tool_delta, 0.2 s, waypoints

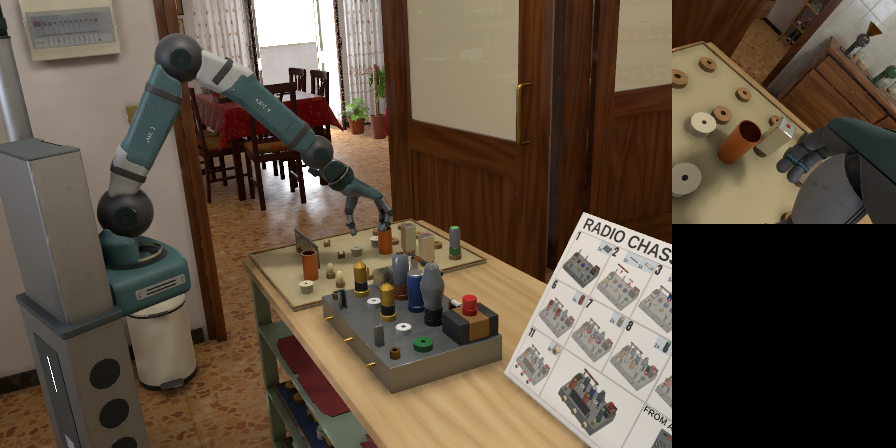R 37 497 1432, 0 100 0, 95 0 30, 56, tips 15 12 124, 21 82 125, 4 83 125. Base. Camera 1422, -3 32 95, 100 8 0

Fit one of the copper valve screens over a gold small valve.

R503503498500500499501t500500500i500500500m500500500 B500500500
